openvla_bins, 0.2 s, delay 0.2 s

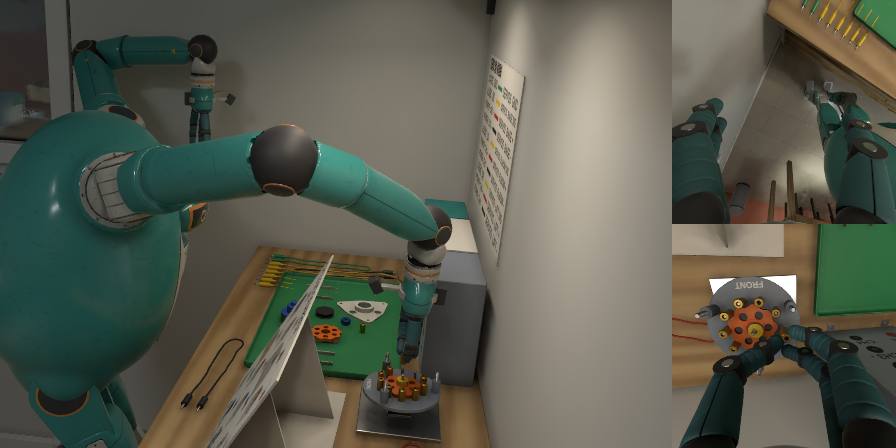R 124 219 1232, -11 91 40, 10 -39 92, 0, tips 0 -9 145, 12 12 147, -12 4 145. L -336 -196 1787, -7 95 31, 34 32 -89, 126, tips 0 75 145, 12 -74 147, -12 -74 147. Base. Camera 691, 7 -95 -31

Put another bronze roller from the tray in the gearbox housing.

128 135 130 128 128 128 0 128 128 128 128 128 128 128 128 128 128 128 128 128 128 128 255 128 128 128 128 128 128 128 128 128 128 128 128
